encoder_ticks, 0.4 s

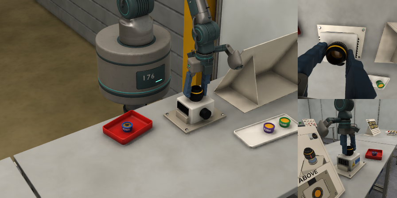R joints -5 29 121 0 30 15, 487 38 111, 0 0 -100, 18 98 0, 55. Torso joints 255. Base. Camera 1738 -910 1082, -73 42 -54, 50 86 -1
1995,2382,3421,2046,2387,2221,55,255,0,0,2048

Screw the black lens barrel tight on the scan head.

2002,2390,3408,2045,2393,2407,45,255,0,0,2048
